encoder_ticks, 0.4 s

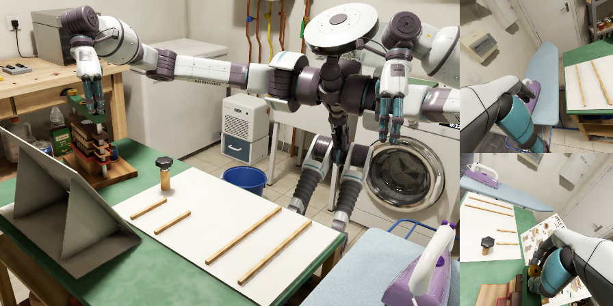R joints 135 65 -69 74 106 -88 -31, 779 -517 266, -1 0 -100, 71 70 -1, 25, tips 21 35 153, 34 81 154, 9 79 154. L joints 151 65 -70 136 91 -112 86, 515 251 285, 0 0 -100, -94 -34 0, 119, tips 21 14 152, 30 -130 154, 6 -130 154. Torso joints 282. Camera 1583 394 684, -78 -44 -44, -50 87 3
3585,2792,1261,2889,3258,1043,1691,25,21,35,153,34,81,154,9,79,154,3771,2788,1248,3599,3083,779,3027,119,21,14,152,30,-130,154,6,-130,154,282

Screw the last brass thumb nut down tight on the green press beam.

3627,2844,1202,3070,2986,1105,2257,7,22,46,150,33,74,153,8,73,152,3771,2788,1248,3599,3082,780,3027,119,21,14,152,30,-130,154,6,-130,154,282
